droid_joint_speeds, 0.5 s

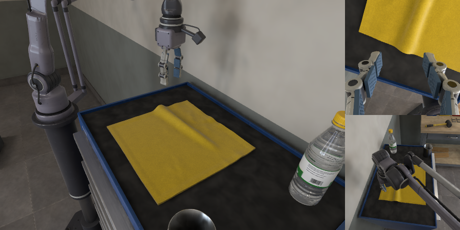R joints -1 12 92 0 90 24, 456 8 140, 0 0 -100, -38 -92 0, 58. Camera 584 -611 424, -16 81 -56, 98 20 2

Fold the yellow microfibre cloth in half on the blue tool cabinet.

[-0.19, 0.29, 0.29, 0.01, 0.00, 0.69, 0.58]
